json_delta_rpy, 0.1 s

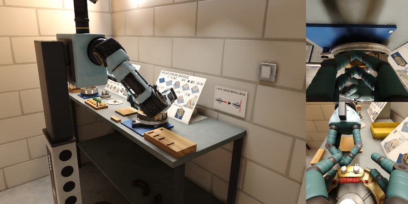R 433 26 114, -4 91 -42, 100 4 0, 54, tips 19 -35 131, 19 35 131, -19 35 132, -19 -51 131. L 401 65 84, 4 -76 -64, 100 5 0, 0, tips 19 4 131, 19 -7 132, -19 -7 131, -19 4 130. Base. Camera -309 -1103 527, 54 79 -29, 82 -57 0

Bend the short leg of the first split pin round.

{"right": {"position": {"x": 0.2, "y": -0.3, "z": -0.1}, "ring": {"ring_x": 0.0, "ring_y": 4.3, "ring_z": -0.4}}, "left": {"position": {"x": -0.2, "y": -0.2, "z": -0.4}}}
